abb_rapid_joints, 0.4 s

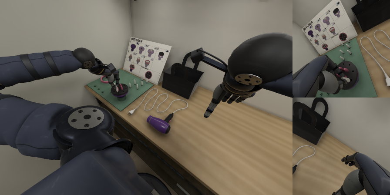R joints 113 7 -84 107 -102 98 -82, 434 76 235, 0 0 -100, 100 0 0, 96, tips 15 -12 123, 21 106 124, 4 106 125, -13 107 122, -28 104 102. L joints 70 138 -68 136 86 -53 34, 264 514 151, 0 0 -100, -89 -45 0, 0, tips 15 -37 124, 16 -56 126, 7 -45 64, -10 -42 56, -22 -41 51. Torso joints 580. Base. Head 49 44. Camera 103 62 495, 47 54 -70, 76 -65 0
T_ROB_R: MoveAbsJ [113.2,7.1,-83.7,106.7,-102.0,98.1,-82.0], vmax, fine, tool0;
T_ROB_R: g_MoveTo 96.0;
T_ROB_R: Set_thumb [14.9,-12.0,123.1];
T_ROB_R: Set_index [21.1,105.7,124.2];
T_ROB_R: Set_middle [3.9,106.2,125.3];
T_ROB_R: Set_ring [-12.6,106.7,121.6];
T_ROB_R: Set_little [-28.2,104.4,102.2];
T_ROB_L: MoveAbsJ [69.7,137.8,-68.2,135.5,86.1,-52.6,34.4], vmax, fine, tool0;
T_ROB_L: g_MoveTo 0.0;
T_ROB_L: Set_thumb [15.0,-36.9,124.3];
T_ROB_L: Set_index [15.9,-56.4,125.6];
T_ROB_L: Set_middle [6.7,-45.2,63.5];
T_ROB_L: Set_ring [-9.7,-41.9,56.0];
T_ROB_L: Set_little [-21.6,-41.4,51.0];
Set_torso [580.4];
Set_base [0.0,0.0,0.0];
Set_head [49.2,44.4];

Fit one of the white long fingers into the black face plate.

T_ROB_L: MoveAbsJ [69.4,137.1,-68.8,135.5,84.9,-52.1,35.2], vmax, fine, tool0;
T_ROB_L: Set_thumb [16.2,-44.9,121.4];
T_ROB_L: Set_index [17.0,-47.9,122.8];
T_ROB_L: Set_middle [6.7,-45.2,63.3];
T_ROB_L: Set_ring [-9.9,-41.4,56.5];
T_ROB_L: Set_little [-21.1,-41.0,51.4];
Set_base [0.2,0.0,0.0];
